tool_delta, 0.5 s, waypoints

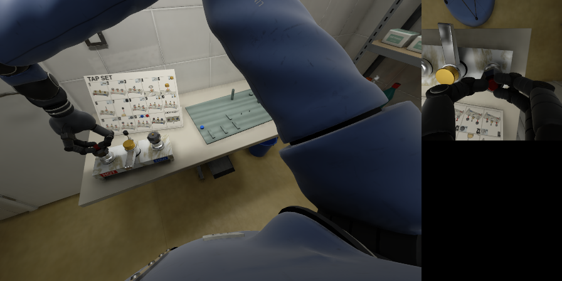R -437 450 341, -1 100 0, -95 -1 -32, 8, tips 0 -17 157, 15 13 159, -15 14 159. Base. Camera 590, 0 77 64, 100 0 0

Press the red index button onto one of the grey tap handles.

R501500511500500500492t500511494i500491496m500490496 B500500500
